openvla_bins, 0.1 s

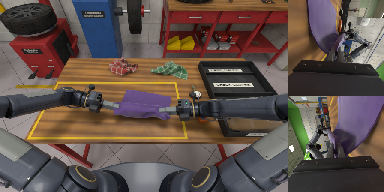R 85 71 618, -96 8 25, 25 61 75, 10. L -130 52 632, 96 23 14, 25 -57 -78, 8. Base. Head 0 52. Camera 616, 0 -61 -79

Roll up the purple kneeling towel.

128 128 128 115 129 132 12 128 128 129 115 126 125 10 128 128 128 128 128
